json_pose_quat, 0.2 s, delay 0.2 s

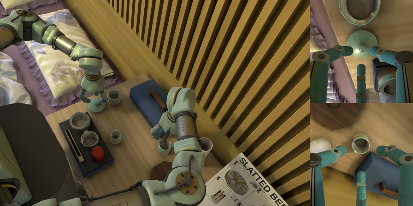R 569 -114 879, -1 0 -100, 0 100 0, 63, tips 0 -40 147, 34 20 146, -34 19 146. L 435 212 819, 0 0 -100, 35 -94 0, 38, tips 0 27 146, 23 -13 146, -23 -14 145. Camera 182 -389 1741, 41 40 -82, 81 -57 13
{"right": {"position": [0.569, -0.114, 0.879], "rotation": [0.003, -0.001, -1.000, -0.001], "gripper": 0.063, "thumb": [0.000, -0.040, 0.147], "index": [0.034, 0.020, 0.146], "middle": [-0.034, 0.019, 0.146]}, "left": {"position": [0.435, 0.212, 0.819], "rotation": [0.001, -0.984, -0.175, 0.001], "gripper": 0.038, "thumb": [0.000, 0.027, 0.146], "index": [0.023, -0.013, 0.146], "middle": [-0.023, -0.014, 0.145]}}

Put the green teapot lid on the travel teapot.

{"right": {"position": [0.568, -0.114, 0.879], "middle": [-0.033, 0.019, 0.146]}, "left": {"position": [0.435, 0.212, 0.797], "rotation": [0.001, -0.985, -0.175, 0.001], "gripper": 0.015, "thumb": [0.000, 0.021, 0.144], "index": [0.015, -0.008, 0.143], "middle": [-0.016, -0.009, 0.143]}}
